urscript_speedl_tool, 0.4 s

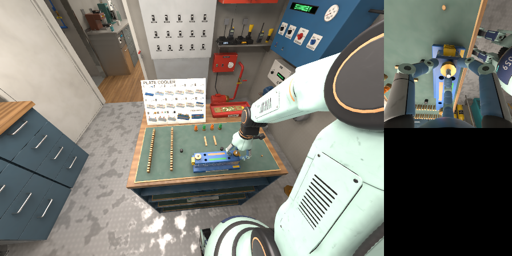R 226 571 334, 0 100 0, -34 0 -94, 43, tips 0 -30 146, 26 14 147, -25 15 147. Base. Head -5 49. Camera 680, 0 75 66, 100 0 0

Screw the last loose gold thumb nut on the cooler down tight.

speedl(in_tool([0.000, 0.000, 0.000, 0.00, 0.00, -0.02]), a=5)
rq_move(195)
set_thumb([0.000, 0.010, 0.003])
set_index([-0.012, -0.007, 0.000])
set_middle([0.013, -0.006, 0.000])
set_base([0.000, 0.000, 0.000])
set_head([0.00, 0.00])
